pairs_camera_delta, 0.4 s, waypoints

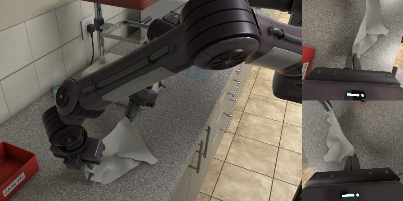R -72 63 911, -37 90 22, -67 -42 61, 2. L -161 163 761, 7 55 83, 98 14 -17, 3. Camera 647, 2 -82 -57

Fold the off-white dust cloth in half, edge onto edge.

R: position x=-36 y=+17 z=+36 rotation rx=+1.9 ry=+2.2 rz=-0.1 grip=-2 | L: position x=-36 y=+20 z=+32 rotation rx=-0.2 ry=+0.6 rz=+0.9 grip=-3
